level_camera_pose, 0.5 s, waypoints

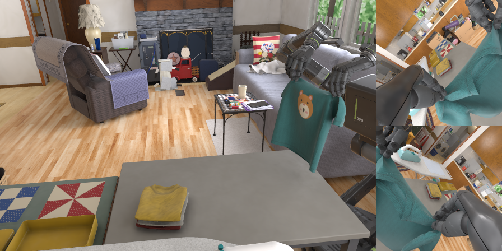R 438 349 1177, -24 97 -9, -71 -23 -67, 0, tips 15 39 125, 21 53 126, 4 53 126, -13 47 121, -28 49 109. L 513 350 984, -24 97 -10, 97 24 -3, 0, tips 13 -46 124, 22 -50 126, 3 -54 128, -12 -47 122, -28 -49 109. Base. Camera 1547, -2 42 91, 100 4 0
R610587544476597491429477433000t500500500i500500500m500500500r500500500l500500500 L628588496476597490597524497000t500500500i500500500m500500500r500500500l500500500 B500500500

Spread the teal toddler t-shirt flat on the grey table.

R610587544476597491430477433000t505541477i498474488m501488494r500501500 L629587496477597490597523496000t507463479i496523488m502517491l500499500 B511368507
